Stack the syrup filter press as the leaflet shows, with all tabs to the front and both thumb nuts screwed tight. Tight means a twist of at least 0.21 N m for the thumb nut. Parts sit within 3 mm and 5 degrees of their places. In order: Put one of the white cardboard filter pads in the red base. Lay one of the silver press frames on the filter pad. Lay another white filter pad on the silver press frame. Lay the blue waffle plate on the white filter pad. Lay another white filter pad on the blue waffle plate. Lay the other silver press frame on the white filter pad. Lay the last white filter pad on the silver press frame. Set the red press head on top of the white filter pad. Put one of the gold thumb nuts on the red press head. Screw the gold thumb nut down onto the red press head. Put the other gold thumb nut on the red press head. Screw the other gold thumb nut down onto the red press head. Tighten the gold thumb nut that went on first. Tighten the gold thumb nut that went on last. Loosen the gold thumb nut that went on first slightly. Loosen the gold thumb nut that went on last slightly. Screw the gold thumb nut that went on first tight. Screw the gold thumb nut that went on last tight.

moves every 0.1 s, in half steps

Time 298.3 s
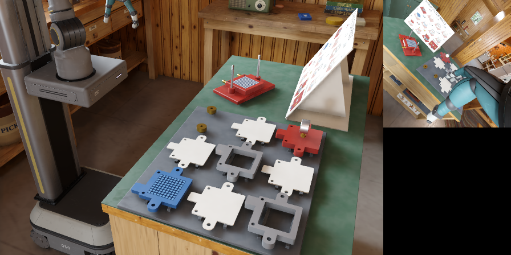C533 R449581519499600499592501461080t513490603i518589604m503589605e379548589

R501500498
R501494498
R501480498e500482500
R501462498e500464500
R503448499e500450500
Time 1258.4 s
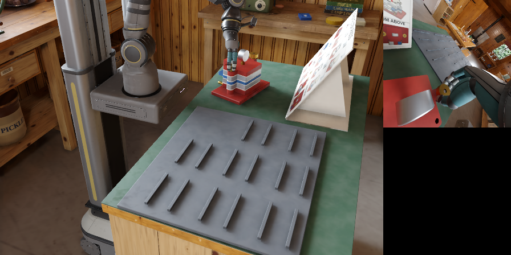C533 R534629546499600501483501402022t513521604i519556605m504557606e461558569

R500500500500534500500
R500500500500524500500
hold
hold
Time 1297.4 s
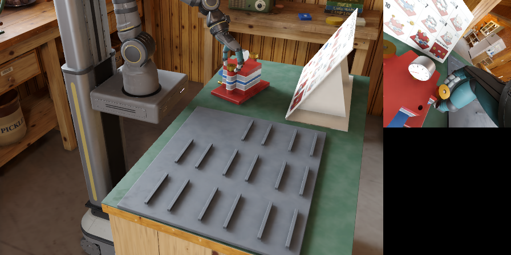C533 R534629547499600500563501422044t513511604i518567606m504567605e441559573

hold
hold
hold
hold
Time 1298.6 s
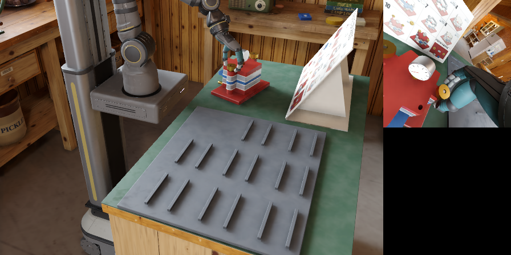C533 R534629547499600500563501422044t513511604i518567606m504567605e441559573

hold
hold
hold
hold
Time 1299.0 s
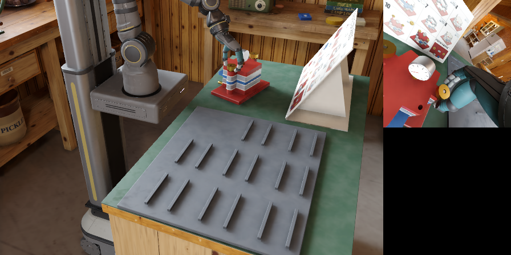C533 R534629547499600500563501422044t513511604i518567606m504567605e441559573

hold
hold
hold
hold
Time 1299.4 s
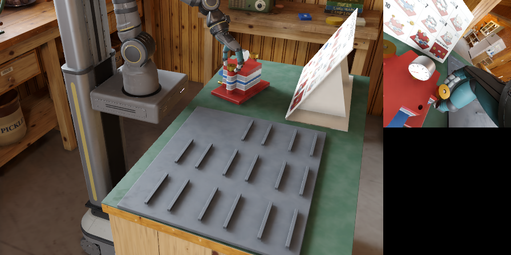C533 R534629547499600500563501422044t513511604i518567606m504567605e441559573

hold
hold
hold
hold
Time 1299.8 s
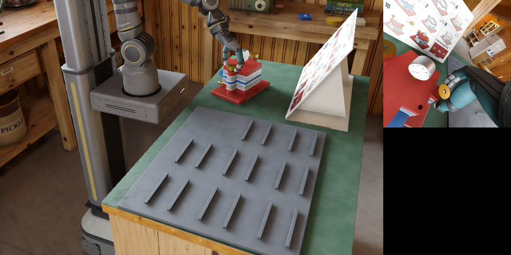C533 R534629547499600500563501422044t513511604i518567606m504567605e441559573

hold
hold
hold
hold
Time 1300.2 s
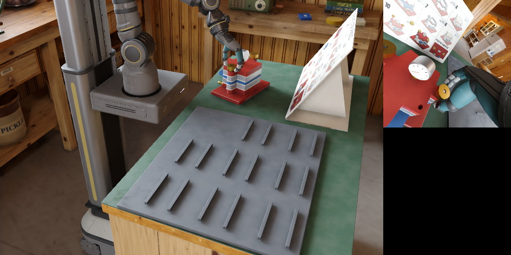C533 R534629547499600500563501422044t513511604i518567606m504567605e441559573

hold
hold
hold
hold
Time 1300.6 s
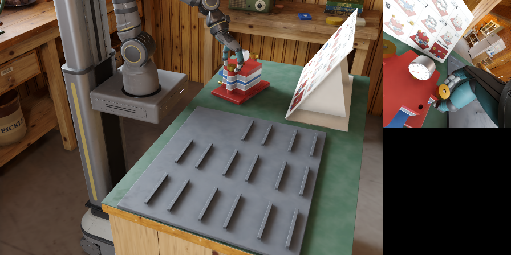C533 R534629547499600500563501422044t513511604i518567606m504567605e441559573

hold
hold
hold
hold
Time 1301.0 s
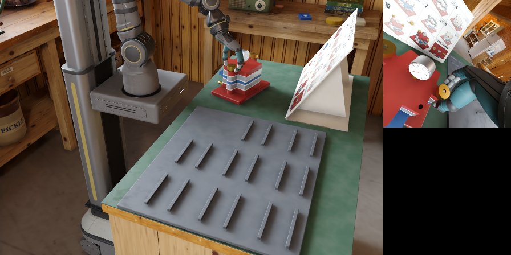C533 R534629547499600500563501422044t513511604i518567606m504567605e441559573

hold
hold
hold
hold
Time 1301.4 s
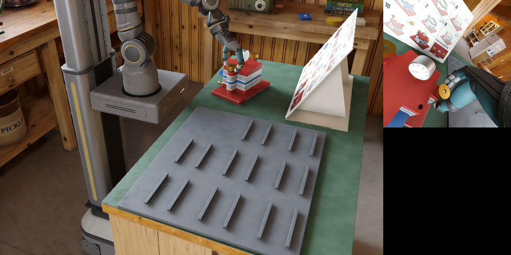C533 R534629547499600500563501422044t513511604i518567606m504567605e441559573

hold
hold
hold
hold
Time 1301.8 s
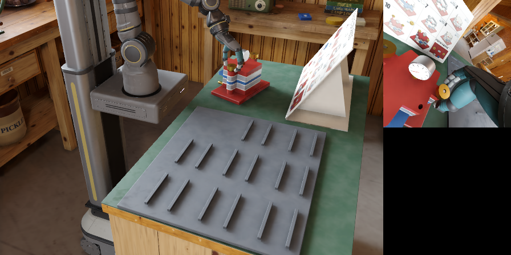C533 R534629547499600500563501422044t513511604i518567606m504567605e441559573

hold
hold
hold
hold
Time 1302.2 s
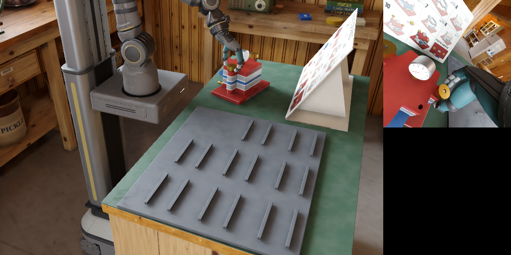C533 R534629547499600500563501422044t513511604i518567606m504567605e441559573

hold
hold
hold
hold
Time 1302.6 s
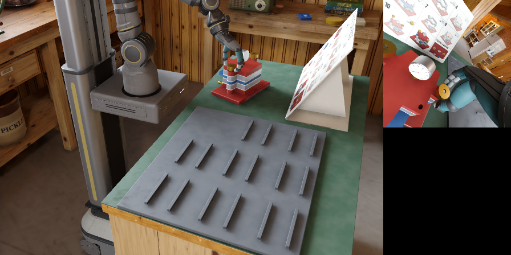C533 R534629547499600500563501422044t513511604i518567606m504567605e441559573

hold
hold
hold
hold
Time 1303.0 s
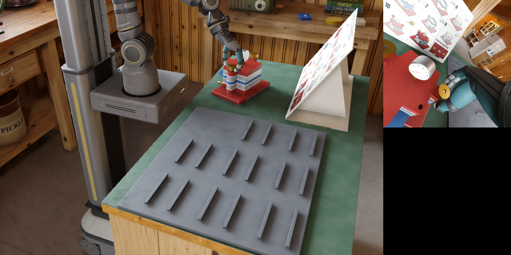C533 R534629547499600500563501422044t513511604i518567606m504567605e441559573

hold
hold
hold
hold
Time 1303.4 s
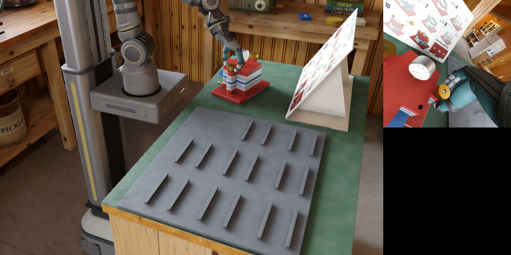C533 R534629547499600500563501422044t513511604i518567606m504567605e441559573

hold
hold
hold
hold
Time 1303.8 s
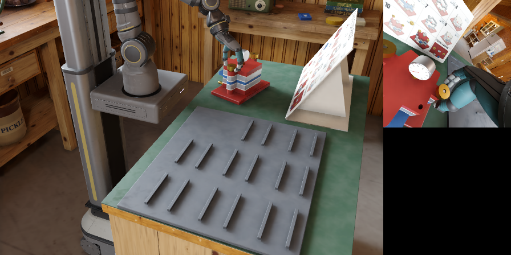C533 R534629547499600500563501422044t513511604i518567606m504567605e441559573

hold
hold
hold
hold
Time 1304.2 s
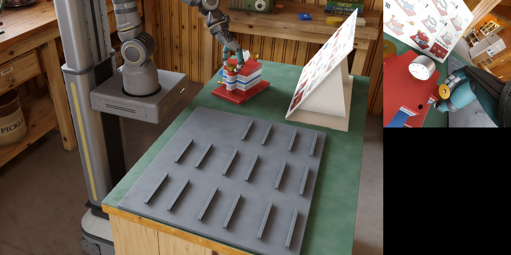C533 R534629547499600500563501422044t513511604i518567606m504567605e441559573

hold
hold
hold
hold
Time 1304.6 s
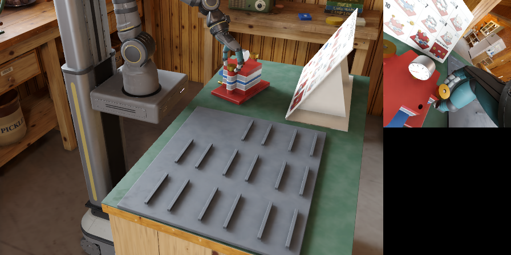C533 R534629547499600500563501422044t513511604i518567606m504567605e441559573

hold
hold
hold
hold
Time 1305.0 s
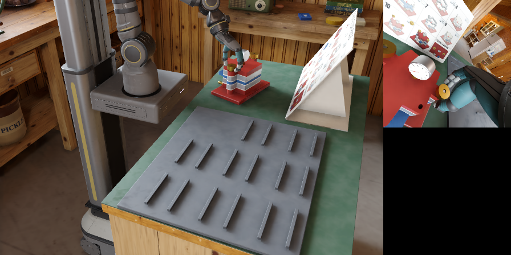C533 R534629547499600500563501422044t513511604i518567606m504567605e441559573

hold
hold
hold
hold
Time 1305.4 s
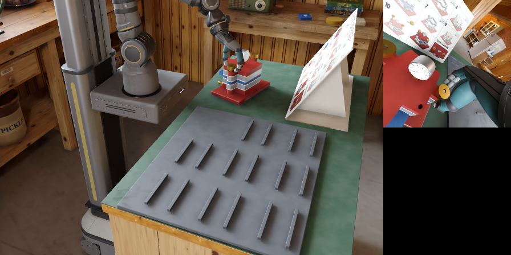C533 R534629547499600500563501422044t513511604i518567606m504567605e441559573

R500500500500508500500
R499500502500514500500
R499500502500520500500
R500500500500520500500
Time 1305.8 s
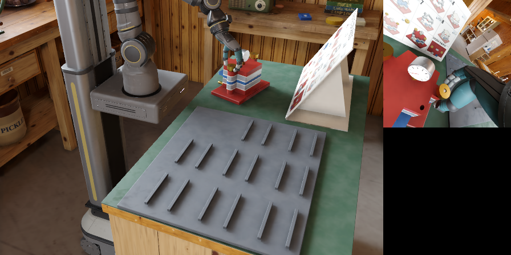C533 R534629547499600500556501417044t513511604i518567606m504567605e441558573

hold
R501500498500508500500
hold
hold
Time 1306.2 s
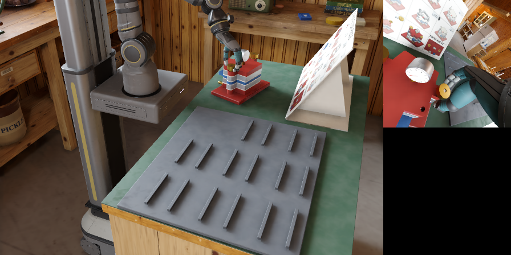C533 R534629547499600500552501415044t513511604i518567606m504567605e443558573

hold
hold
hold
hold
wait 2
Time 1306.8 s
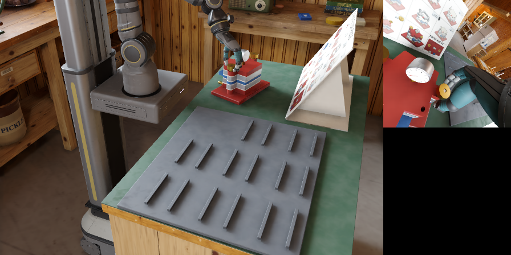C533 R534629547499600500552501415044t513511604i518567606m504567605e443558573

hold
hold
hold
hold
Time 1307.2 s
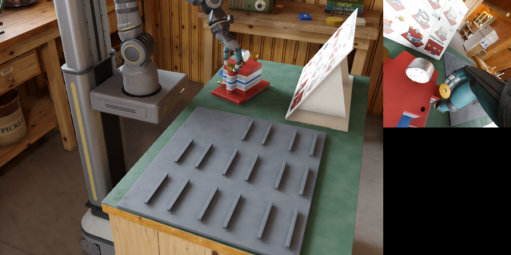C533 R534629547499600500552501415044t513511604i518567606m504567605e443558573

hold
hold
hold
hold
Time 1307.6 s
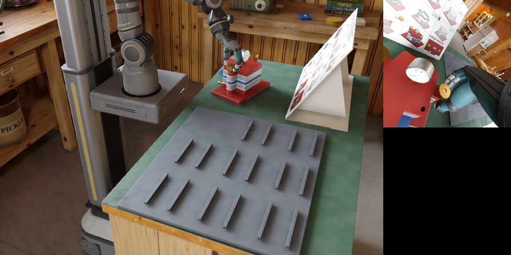C533 R534629547499600500552501415044t513511604i518567606m504567605e443558573

hold
hold
hold
hold
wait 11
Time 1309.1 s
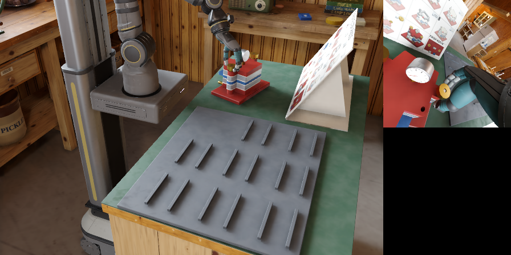C533 R534629547499600500552501415044t513511604i518567606m504567605e443558573

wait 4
Ri500499500
Rt500506500i500493500m500494500
Rt500511500i500488500m500488500
R501502498t500512500i500487500m500488500
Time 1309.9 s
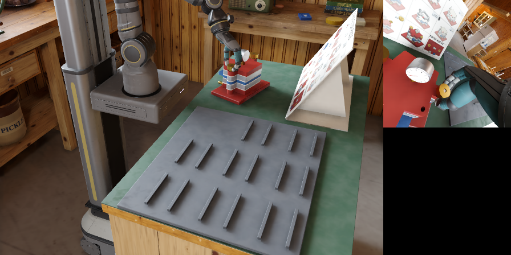C533 R534629547499600500552500415030t513517605i518560606m504560605e443558573

Rt500511500i500493500
Rt500503500i500500499m500501500
Rt500506498i499492498m500498499
Rt501517494i499484495m500493497
Rt503526490i499477493m500489496
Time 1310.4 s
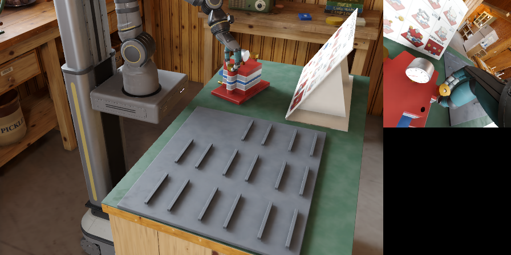C533 R534629547499600500552500415024t513521604i518558606m503558605e443558573

R500500500502512501500t503527490i499477492m500489496
R500500500502532501500t503527490i499477492
R500500500500536500500
R500500500499526502500
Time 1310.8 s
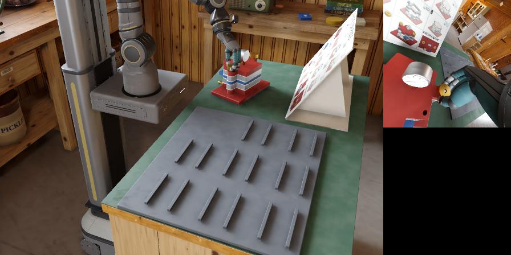C533 R534629547499600501541501409022t511522604i519557606m503556605e446558573

Rt506527489
hold
hold
R498498499500522500500
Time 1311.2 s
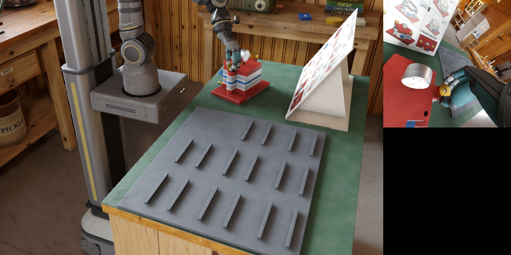C533 R534629547498600500537501407022t510522604i519557606m503556605e447558573

R500498500500538500500
R500498500500538500500
Rt510527490
hold
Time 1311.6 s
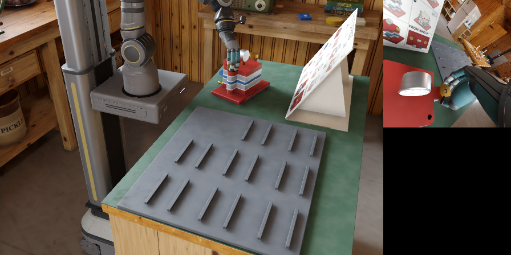C533 R534629547499600500520501402021t507523604i520556606m503557605e451557572

hold
Rt513527489
hold
hold
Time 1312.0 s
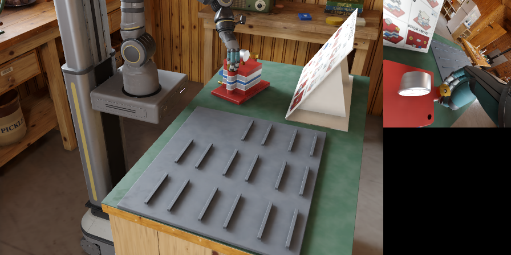C533 R534629547499600500519501402021t508522604i520556606m503557605e451557572

hold
R498500499502522501500t513528489i497478491
R498500499502538501500
R498500499500538500500
